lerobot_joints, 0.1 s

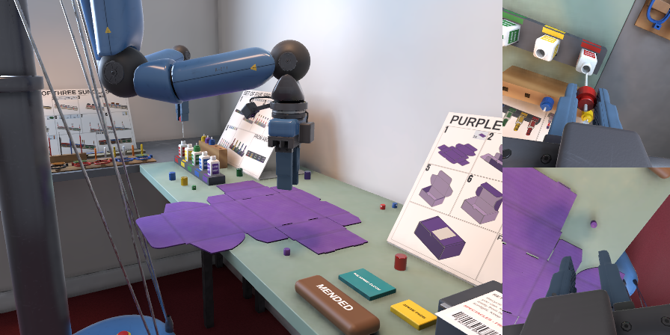R joints 37 -5 105 0 -100 13, 337 -412 147, 0 0 -100, -77 -64 0, 30. L joints 34 6 98 0 -103 155, 405 431 174, 0 0 -100, -16 99 0, 23. Torso joints 793. Base. Camera -81 -1070 366, 44 86 -24, 89 -46 -1
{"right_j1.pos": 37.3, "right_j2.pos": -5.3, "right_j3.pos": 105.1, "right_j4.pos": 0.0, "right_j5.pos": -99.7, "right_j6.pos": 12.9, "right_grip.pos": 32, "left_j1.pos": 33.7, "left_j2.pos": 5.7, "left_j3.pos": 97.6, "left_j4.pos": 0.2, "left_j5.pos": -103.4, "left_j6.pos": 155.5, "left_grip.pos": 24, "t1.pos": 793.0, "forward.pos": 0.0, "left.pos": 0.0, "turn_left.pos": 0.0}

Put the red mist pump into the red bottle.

{"right_j1.pos": 37.3, "right_j2.pos": -5.3, "right_j3.pos": 105.1, "right_j4.pos": 0.0, "right_j5.pos": -99.7, "right_j6.pos": 12.9, "right_grip.pos": 32, "left_j1.pos": 33.5, "left_j2.pos": 5.2, "left_j3.pos": 93.9, "left_j4.pos": 0.2, "left_j5.pos": -99.1, "left_j6.pos": 155.7, "left_grip.pos": 0, "t1.pos": 793.0, "forward.pos": 0.0, "left.pos": 0.2, "turn_left.pos": 0.0}
